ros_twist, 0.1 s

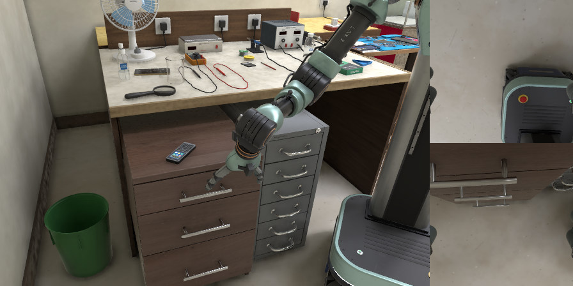R 421 -505 125, -30 -30 -91, -70 71 0, 126, tips 0 -75 145, 12 74 146, -12 74 147. L 432 238 172, 0 0 -100, 0 -100 0, 126, tips 0 75 145, 12 -74 147, -12 -74 147. Camera 1111 -244 660, -79 -37 -49, -43 90 2

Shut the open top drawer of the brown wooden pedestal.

finished: true
